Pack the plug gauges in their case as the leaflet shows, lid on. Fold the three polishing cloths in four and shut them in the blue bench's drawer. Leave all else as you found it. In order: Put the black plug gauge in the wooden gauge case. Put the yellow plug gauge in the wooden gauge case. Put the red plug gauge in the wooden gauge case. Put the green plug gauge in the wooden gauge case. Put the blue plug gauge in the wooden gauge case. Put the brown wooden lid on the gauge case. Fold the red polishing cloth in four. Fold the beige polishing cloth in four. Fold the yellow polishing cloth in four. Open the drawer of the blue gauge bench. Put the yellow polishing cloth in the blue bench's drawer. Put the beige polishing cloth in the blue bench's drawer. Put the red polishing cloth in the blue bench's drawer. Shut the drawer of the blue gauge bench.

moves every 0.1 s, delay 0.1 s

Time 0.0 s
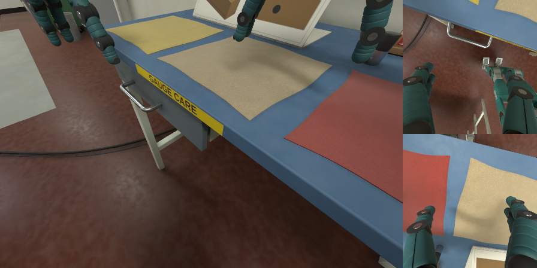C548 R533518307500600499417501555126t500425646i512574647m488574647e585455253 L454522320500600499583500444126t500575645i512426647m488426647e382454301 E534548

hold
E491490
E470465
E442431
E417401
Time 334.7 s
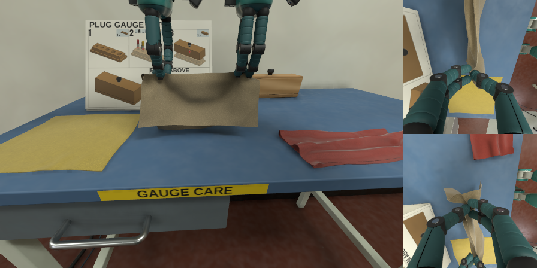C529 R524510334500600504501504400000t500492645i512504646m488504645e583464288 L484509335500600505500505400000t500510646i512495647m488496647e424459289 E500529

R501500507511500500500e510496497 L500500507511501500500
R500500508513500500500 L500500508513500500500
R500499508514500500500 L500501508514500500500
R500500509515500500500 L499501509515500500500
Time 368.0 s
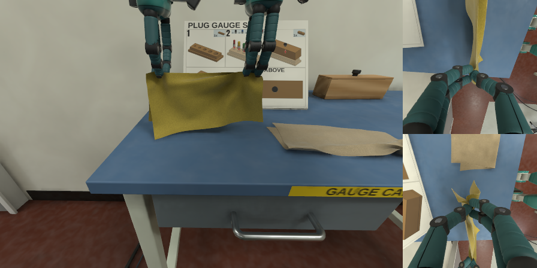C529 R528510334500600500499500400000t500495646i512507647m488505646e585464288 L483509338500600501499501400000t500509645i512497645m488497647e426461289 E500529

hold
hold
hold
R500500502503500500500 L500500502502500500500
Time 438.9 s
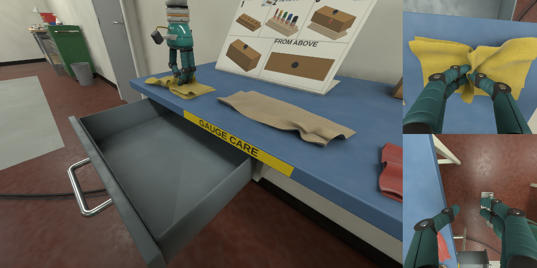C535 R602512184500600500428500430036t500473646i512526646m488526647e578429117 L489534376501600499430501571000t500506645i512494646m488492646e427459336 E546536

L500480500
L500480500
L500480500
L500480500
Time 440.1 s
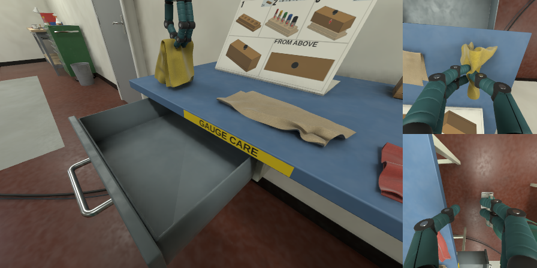C535 R602512184500600500428500430036t500473646i512526646m488526647e578429117 L488508376501600499430501572000t500506645i512494646m488492646e426451335 E546536

L500491500
L500496500
hold
hold
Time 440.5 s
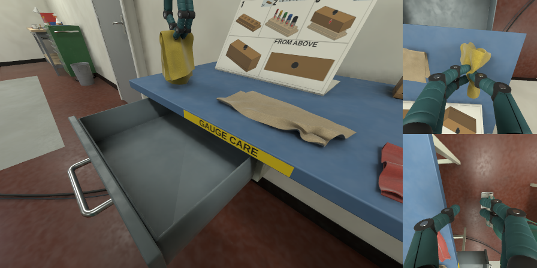C535 R602512184500600500428500430036t500473646i512526646m488526647e578429117 L489505375501600499430501572000t500506645i512494646m488492646e426450335 E546536

hold
hold
hold
hold
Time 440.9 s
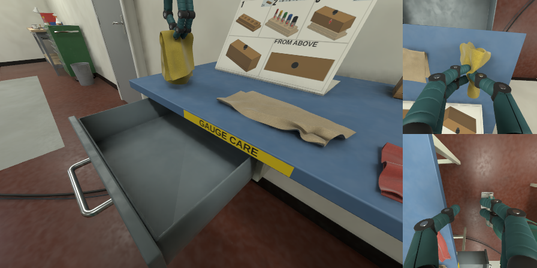C535 R602512184500600500428500430036t500473646i512526646m488526647e578429117 L489505376501600499430501572000t500506645i512494646m488492646e426450335 E546536

hold
hold
hold
hold
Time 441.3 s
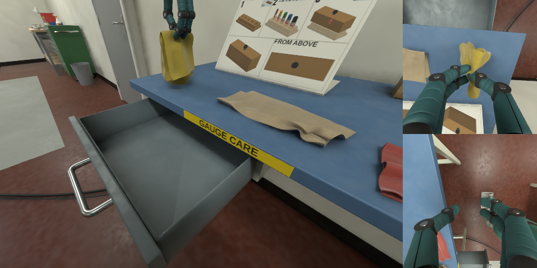C535 R602512184500600500428500430036t500473646i512526646m488526647e578429117 L489505375501600499430501572000t500506645i512494646m488492646e426450335 E546536

hold
hold
hold
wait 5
L495498501
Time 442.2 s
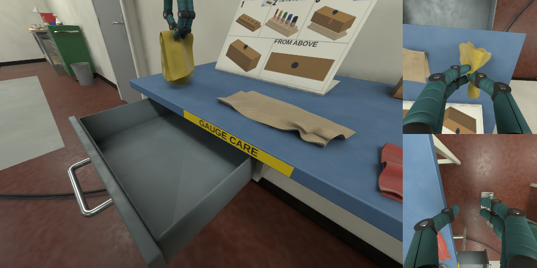C535 R602512184500600500428500430036t500473646i512526646m488526647e578429117 L489505375501600499430501572000t500506645i512494646m488492646e426450335 E546536

L489495501
L483493502
L478493502499500500500
L474493502
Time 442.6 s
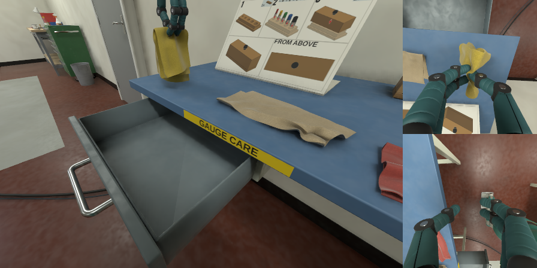C535 R602512184500600500428500430036t500473646i512526646m488526647e578429117 L482502376501600499431501572000t500506645i512494646m488492646e421448333 E546536

L471493502
L470494501
L470497499
L470500497
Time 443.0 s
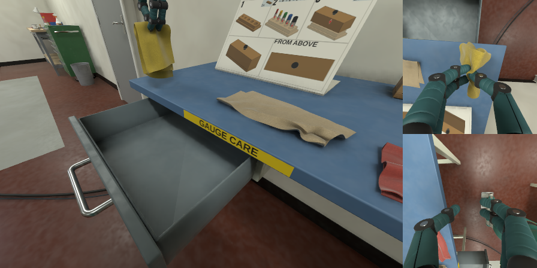C535 R602512184500600500428500430036t500473646i512526646m488526647e578429117 L469500377501600499431501572000t500506645i512494646m488492646e412445328 E546536

L469502496
L467504495499500500500
L466505494
L466506493
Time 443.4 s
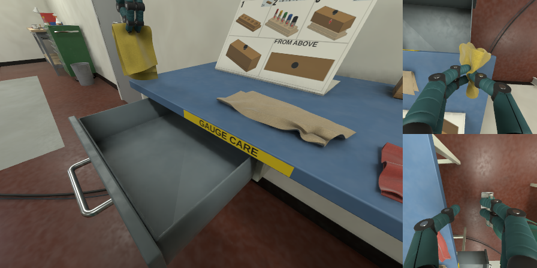C535 R602512184500600500428500430036t500473646i512526646m488526647e578429117 L455501375501600499431501572000t500506645i512494646m488492646e403441321 E546536

L467507492
L470508492
L473509492
L478510492
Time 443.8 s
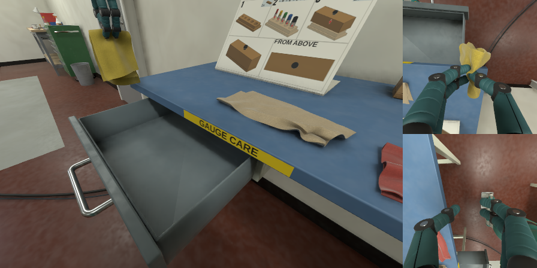C535 R602512184500600500428500430036t500473646i512526646m488526647e578429117 L442505372501600499431501572000t500506645i512494646m488492646e397436313 E546536

L481512493e491497489
L486517494501500502500
L489522495503500503500
L490528495504500504500
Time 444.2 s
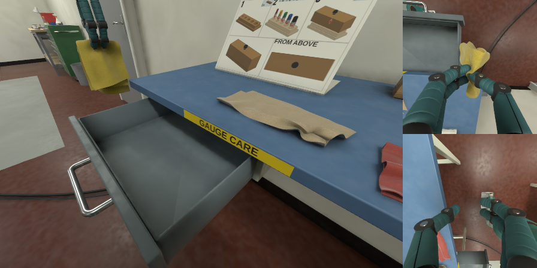C535 R602512184500600500428500430036t500473646i512526646m488526647e578429117 L435512369498600501430498572000t500506645i512494646m488492646e394435309 E546536

L492532495504500504500
L494533495504500504500
L495531494505500504500
L499525491506500505500
